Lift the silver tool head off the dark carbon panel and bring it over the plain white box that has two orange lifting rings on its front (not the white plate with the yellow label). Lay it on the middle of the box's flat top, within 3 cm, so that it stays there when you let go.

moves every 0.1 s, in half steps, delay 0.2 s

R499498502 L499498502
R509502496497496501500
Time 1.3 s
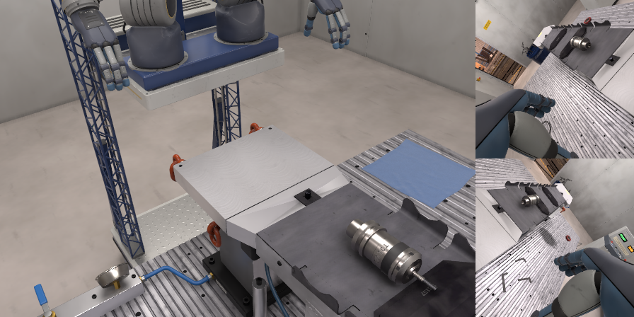C535 R441586443500600500556500417081t513490603i518589604m503590605r489590602e443488523 L548593495500600500444500583080t513510603i518411604m503411605r489410602e505487564

R525508490496490500500
R546514480494482501500
R561520470491476504500
R577526464487470501500
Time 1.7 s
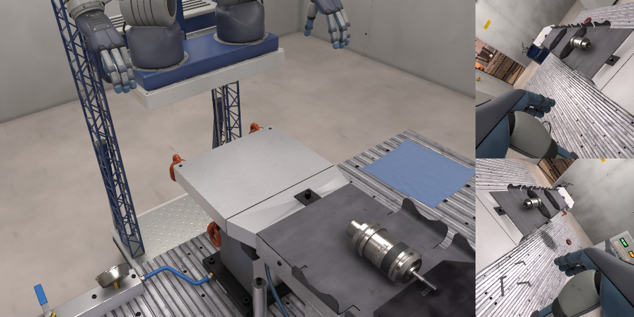C535 R447588440499600498562498421081t513490603i518589604m503590605r489590602e443488520 L548593494500600500444500583080t513510603i518411604m503411605r489410602e505487564

R586530457486466500500
R592532456486464503500
R592530456486464503500
R592530456485464502500
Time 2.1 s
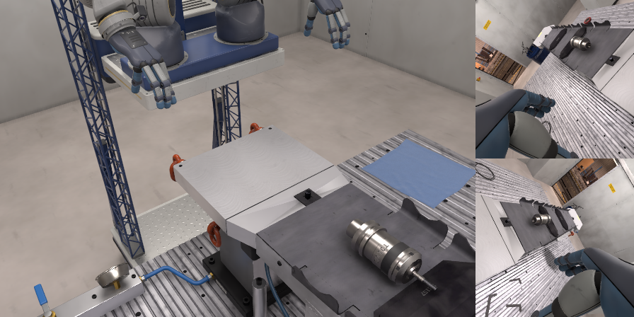C535 R465594431499599488579493439081t513490603i518589604m503590605r489590602e445491506 L548593494500600500444500583080t513510603i518411604m503411605r489410602e505487564

R590532455485464502500
R592532456485464502500
R592530456486466500500
R592530456486466500500
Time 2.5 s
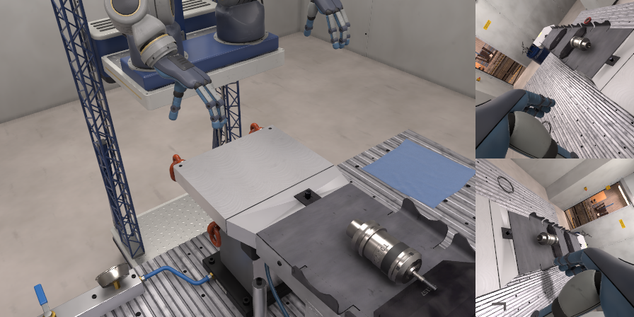C535 R486602420502597477593490464081t513490603i518589604m503590605r489590602e449497490 L548593494500600500444500583080t513510603i518411604m503411605r489410602e505487564

R591530454485464502500
R591530454486464503500
R590530455486464503500
R592530456485464502500
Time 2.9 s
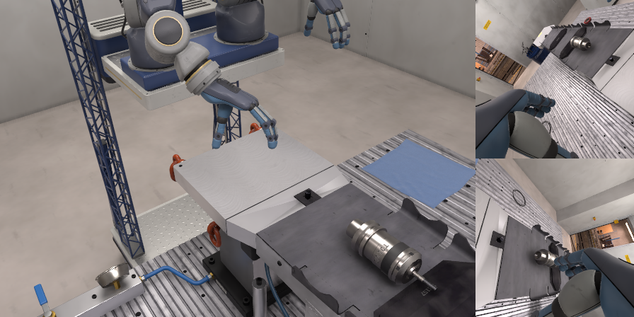C535 R506609409508595469599489491081t513490603i518589604m503590605r489590602e456507475 L548593494500600500444500583080t513510603i518411604m503411605r489410602e505487564

R590532455485464502500
R590532455486464500500
R591530454486466500500
R588530454486466503500
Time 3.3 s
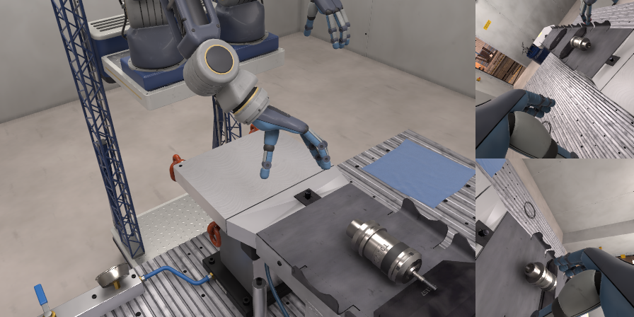C535 R527616399516591462598492520081t513490603i518589604m503590605r489590602e466522463 L548593494500600500444500583080t513510603i518411604m503411605r489410602e505487564

R587530456486466503500
R580526460487470501500
R566522466488474500500
R550516473490480501500
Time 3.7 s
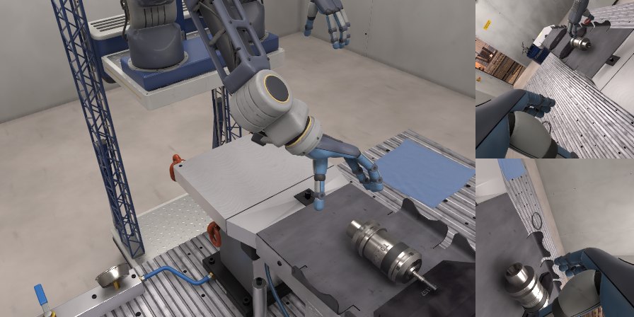C535 R546623389524588459589497545081t513490603i518589604m503590605r489590602e479541455 L548593494500600500444500583080t513510603i518411604m503411605r489410602e505487564

R537512479493484500500
R524504489496490500500
hold
R502498501
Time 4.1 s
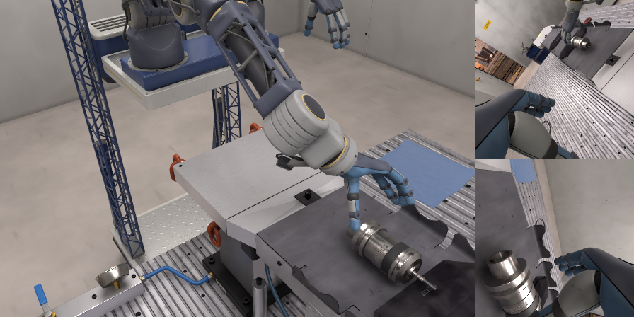C535 R555626384529586458583500556081t513490603i518589604m503590605r489590602e485555453 L548593494500600500444500583080t513510603i518411604m503411605r489410602e505487564

hold
hold
R500506500
R501520498
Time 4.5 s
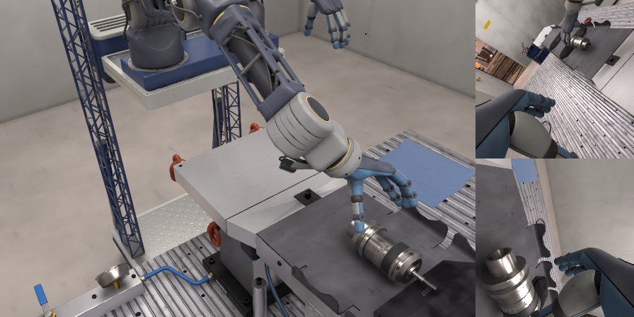C535 R556626384529586457583500556081t513490603i518589604m503590605r489590602e485555453 L548593494500600500444500583080t513510603i518411604m503411605r489410602e505487564

R503538495
R504552490
R506556490
R505550492t500501500i500499500m500499500r500499500
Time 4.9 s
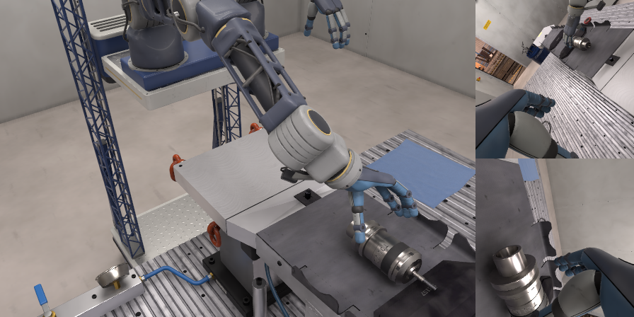C535 R557634382529586458583500556081t513490603i518589604m503590605r489590602e486564451 L548593494500600500444500583080t513510603i518411604m503411605r489410602e505487564

R504540493t500512501i500488501m500488500r500488500
R502530494t500511501i500486501
R501518498t500514501i500487501m500488500r500489500
Rt500512500i500489500m500488500r500489500
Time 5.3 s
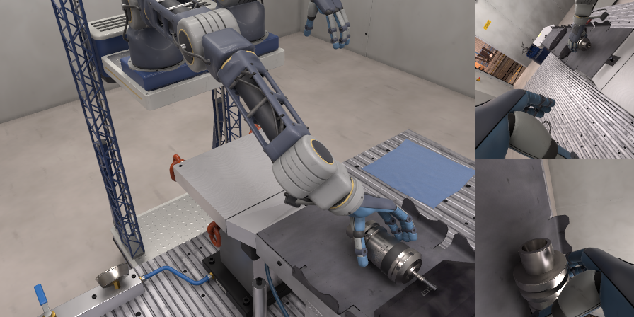C535 R558644380529586458583500556069t513498604i518579605m503581605r490581602e487577451 L548593494500600500444500583080t513510603i518411604m503411605r489410602e505487564

Rt500512500i500489500m500488500r500488500
Rt500512500i500490500m500488500r500489500
R499498502t500498500i500492500m500497500r500495500
Rt500514499i500495499m500497499r500499500
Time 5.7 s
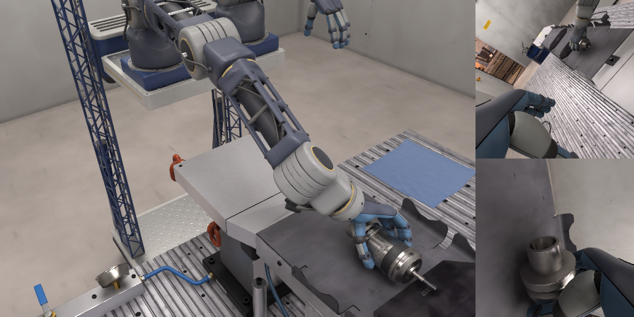C535 R558645380529586457583500556049t513507605i518567606m503570606r489570602e487579451 L548593494500600500444500583080t513510603i518411604m503411605r489410602e505487564

Rt501528495i500489498m500494498r500497499
Rt502538491i499485497m500491498r500496499
R497496501i499483497
R499494502t502535491i499481496m500488498
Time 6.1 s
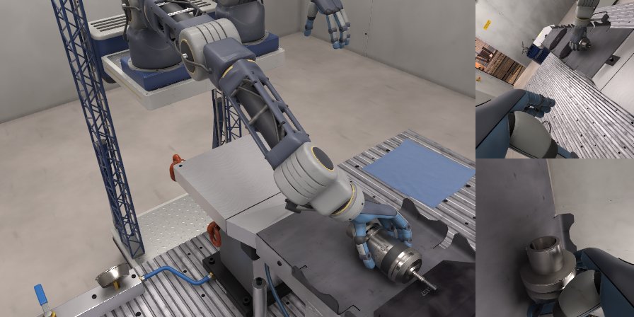C535 R558645380529586457583500556046t513509604i518566605m503570605r489571602e487579451 L548593494500600500444500583080t513510603i518411604m503411605r489410602e505487564

R498490503r501494500
R498488503
R498484503
R498480503
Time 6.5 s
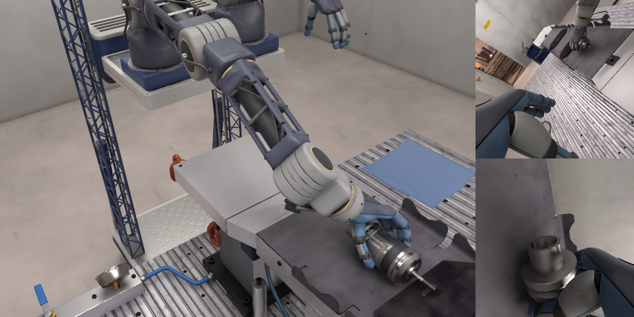C535 R558645380529586458583500556046t514510604i517566605m503569606r490570602e487579451 L548593494500600500444500583080t513510603i518411604m503411605r489410602e505487564

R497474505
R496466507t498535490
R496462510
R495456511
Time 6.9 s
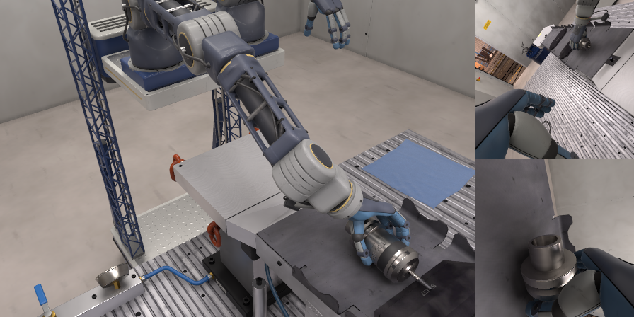C535 R557643380529586458583500556046t517509605i517566605m503569606r490569602e487573450 L548593494500600500444500583080t513510603i518411604m503411605r489410602e505487565

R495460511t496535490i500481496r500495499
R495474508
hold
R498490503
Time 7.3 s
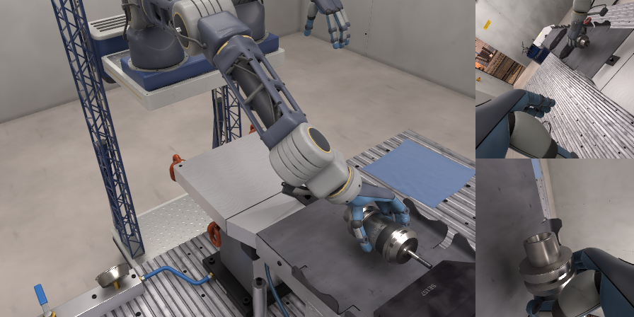C535 R556638382529586457583500556043t516511604i518566605m503568606r490569602e486566451 L548593494500600500444500583080t513510603i518411604m503411605r489410602e505487565

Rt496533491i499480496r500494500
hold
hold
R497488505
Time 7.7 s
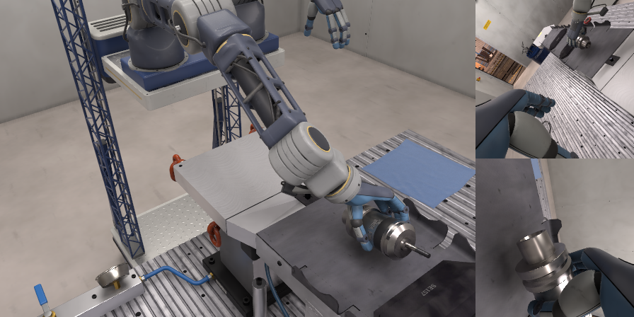C535 R556638382529586457583500556043t514511604i518566605m503567606r490570602e486566451 L548593494500600500444500583080t513510603i518411604m503411605r489410602e505487565

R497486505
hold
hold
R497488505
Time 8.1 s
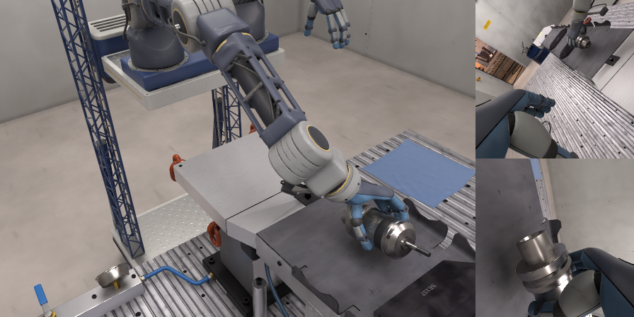C535 R556637382529586457583500556043t514511604i518566605m503567606r490570602e486565451 L548593494500600500444500583080t513510603i518411604m503411605r489410602e505487565

R490482515e500468507
R480474528
R470466543
R463462555
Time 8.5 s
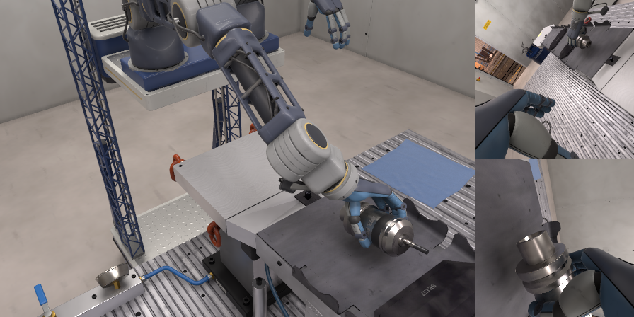C535 R554636385529586457583500556043t514511604i518566605m503567606r490570602e485559452 L548593494500600500444500583080t513510603i518411604m503411605r489410602e505487565

R455460571502500501500
R448464583505500503500
R442474588508500505500e463420524
R442482588510498506500e470434526
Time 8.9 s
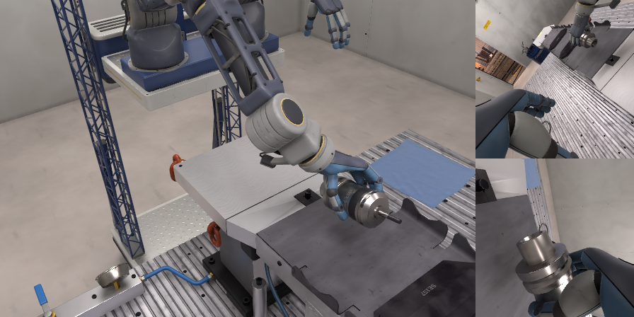C535 R545630399528586458583500555043t514511604i518566605m503567606r490570602e476539455 L548593494500600500444500583080t513510603i518411604m503411605r489410602e505487565

R442486588510498506500t496533491m501490497r501494499e469444523
R442488588510500506500e470448526
R440488587510500506500e470452526
R443488590510500506500e471458524
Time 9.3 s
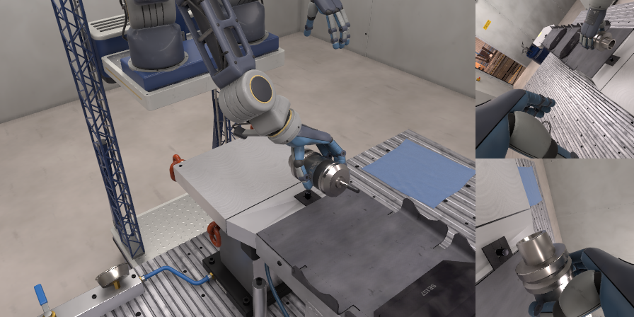C535 R532629418524590464583500556043t512511604i518565605m504568605r490570602e468525461 L548593494500600500444500583080t513510603i518411604m503411605r489410602e505487565

R443490587510500506500e472462525
R445490583508500505500e477468526
R448490578510500504500t500533491i499481496e470472521
R453490574510500504500e453482511
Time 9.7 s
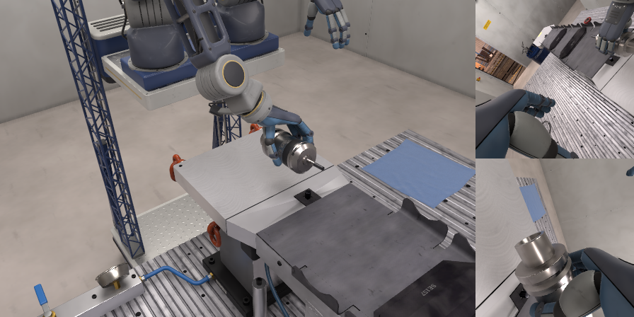C535 R520629436520593470583500555043t511511604i519565605m504568605r490571602e461517466 L548593494500600500444500583080t513510603i518411604m503411605r489410602e505487564

R454494568508500505500e450492504
R458498563508500505500e455498500
R466510554507500504500e441518484
R471522546505500503500e429540467
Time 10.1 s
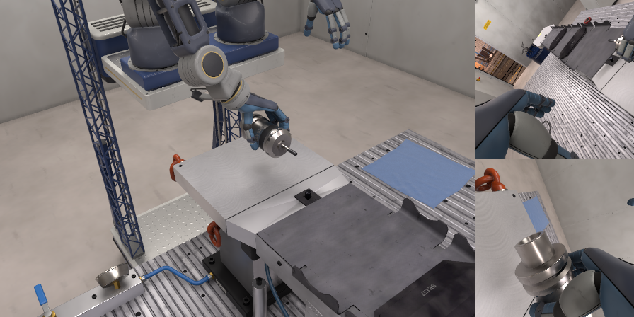C535 R511630451517596476583499555043t511511604i519565605m504568605r490571602e450514467 L548593494500600500444500583080t513510603i518411604m503411605r489410602e505487564

R477530533e430556461
R486530522t501533491e442562461
R493530515e461558468
R496526510
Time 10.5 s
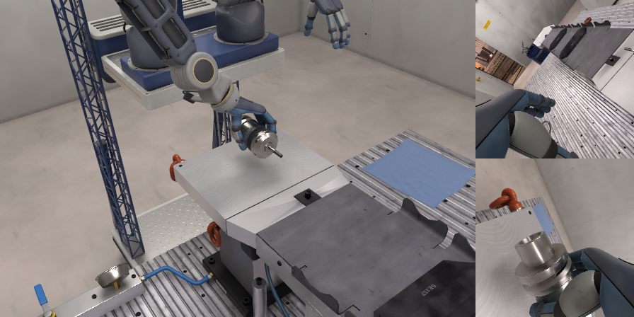C535 R506638457516596478583499555043t512511604i519565605m504568605r490571602e434525458 L548593494500600500444500583080t513510603i518411604m503411605r489410602e505487564

R498520506
R500514504
R498508503t502533491i498481496
R498504503
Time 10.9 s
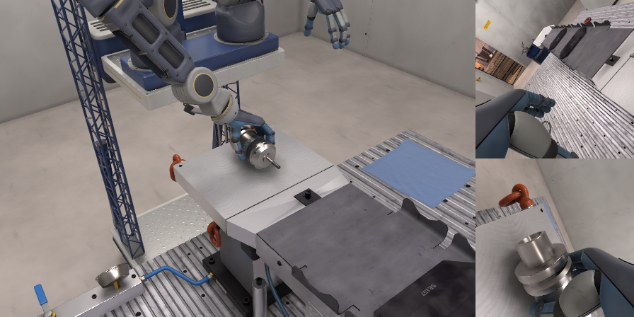C535 R506645458516596478583499555043t512511604i519565605m504568605r490571602e429535453 L548593494500600500444500583080t513510603i518411604m503411605r489410602e505487564

hold
hold
hold
hold
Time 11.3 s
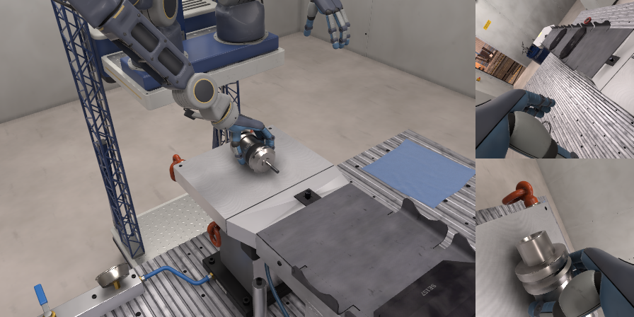C535 R506647458516596478583499555043t513511604i518565605m504567605r490570602e428537452 L548593494500600500444500583080t513510603i518411604m503411605r489410602e505487564

R501500503t500526494i499486497m500492498r500496500
Rt500509499i500495499m500497499r500499500
Rt500499500i500501500m500501500r500501500
Rt500497500i500504500m500504500r500504500
Rt500496500i500505500m500506500r500506500
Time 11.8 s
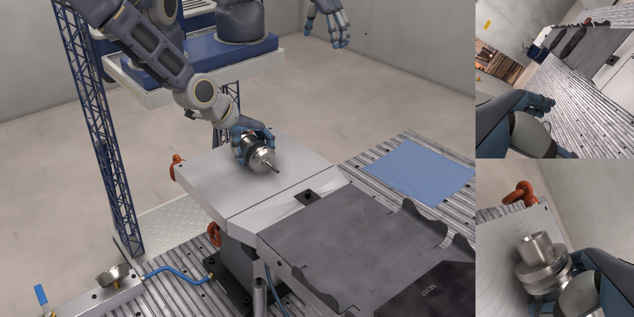C535 R506647458516596478583498555045t514509604i518566605m504568605r490570602e428537452 L548593494500600500444500583080t513510603i518411604m503411605r489410602e505487564

Rt499486499i500516500m500516500r500515500
Rt499486499i500514500m500511500r500510500
Rt499490500i500510500r500505500
Rt500498501
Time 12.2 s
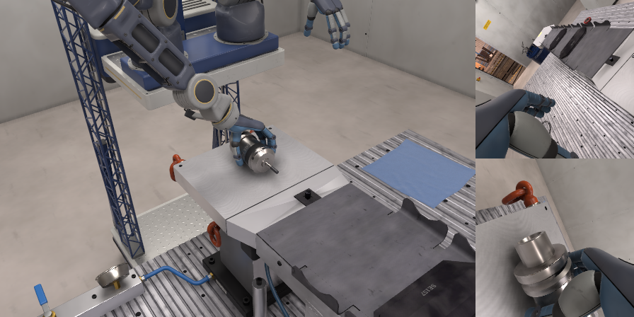C535 R506647458516596478583499555070t513497604i518579606m504580605r490583602e429537452 L548593494500600500444500583080t513510603i518411604m503411605r489410602e505487564

Rt500503501i499500500
R499496502t500497499i499505499m500507500r500506500
R499482502t500495499i500506499m500508500
R498464503i500506499e503464521
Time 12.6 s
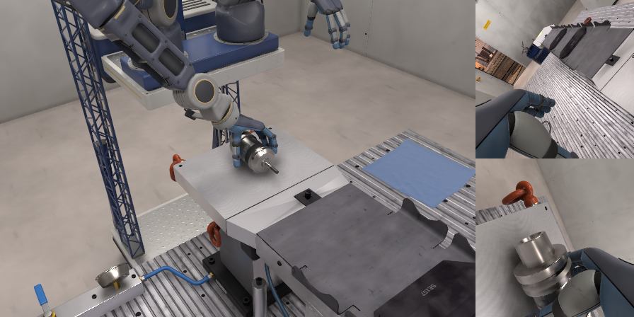C535 R506647458516596478583499555075t513495605i518583605m504583605r490583602e429537452 L548593494500600500444500583080t513510603i518411604m503411605r489410602e505487564

R498444503r500503500e504444535
R499430502e506430546
R499424502e509426553
R499426502
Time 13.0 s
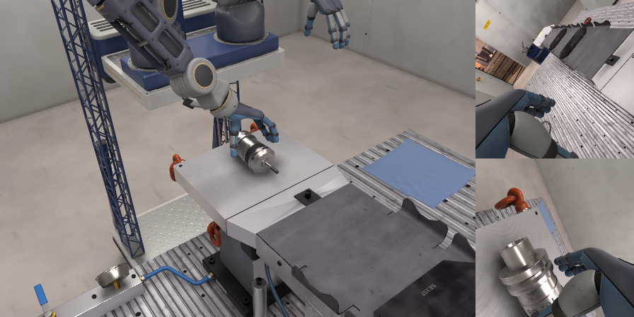C535 R506636458516596478583499555081t513490603i518589604m504589605r490590602e430525459 L548593494500600500444500583080t513510603i518411604m503411605r489410602e505487564

R499438502
R499456502
R499476502
hold
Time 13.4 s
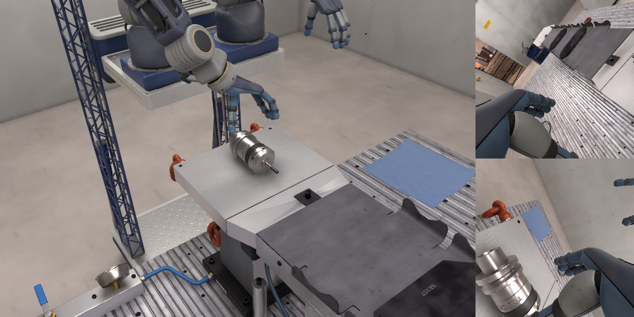C535 R506623458516596478583499555081t513490603i518589604m504589605r490590602e432513469 L548593494500600500444500583080t513510603i518411604m503411605r489410602e505487564

hold
hold
hold
hold
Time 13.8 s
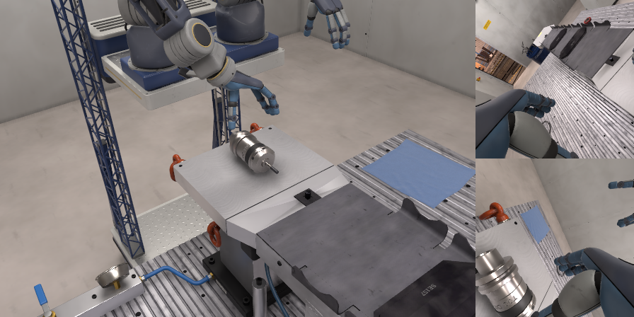C535 R506622458516596478583499555081t513490603i518589604m504589605r490590602e432512470 L548593494500600500444500583080t513510603i518411604m503411605r489410602e505487564

hold
hold
hold
hold
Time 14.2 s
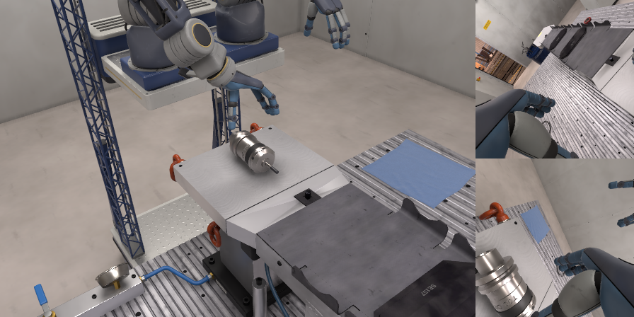C535 R506622458516596478583499555081t513490603i518589604m504589605r490590602e432512470 L548593494500600500444500583080t513510603i518411604m503411605r489410602e505487564

hold
hold
hold
hold
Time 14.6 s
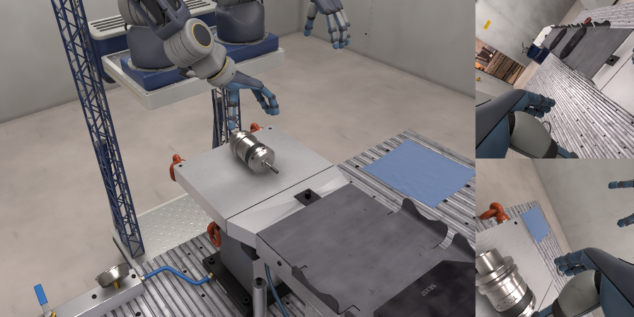C535 R506622458516596478583499555081t513490603i518589604m504589605r490590602e432512470 L548593494500600500444500583080t513510603i518411604m503411605r489410602e505487564

done
